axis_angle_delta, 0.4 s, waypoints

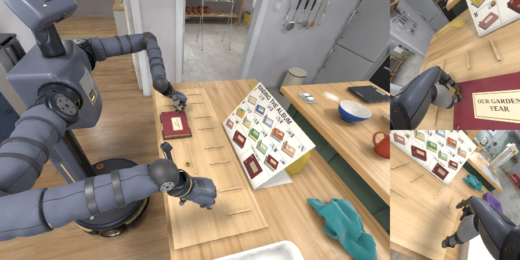R 477 -499 163, 0 0 -100, 100 1 0, 62, tips 15 -6 125, 15 99 125, 7 44 74, -10 41 66, -22 39 60. L 514 74 53, 0 0 -100, -92 -39 0, 4, tips 15 -33 124, 15 -60 126, 6 -44 67, -10 -42 59, -21 -41 53. Base. Camera 369 -740 725, 21 68 -71, 97 -22 7

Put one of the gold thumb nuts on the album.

right position: 0.0 0.0 -0.1; gripper: 6.2; thumb: 0.0 0.0 0.0; middle: 0.0 0.0 -0.1; ring: 0.0 0.0 -0.1; little: 0.0 0.0 -0.1
left position: -0.2 0.1 -0.1; rotation: 0.01 0.00 -1.00 31.3; gripper: 0.0; thumb: 0.0 -0.7 -0.2; index: 0.1 0.7 -0.2; middle: 0.0 0.0 0.0; ring: 0.0 0.1 0.1; little: 0.0 0.0 0.0
base: 0.0 0.0 0.0
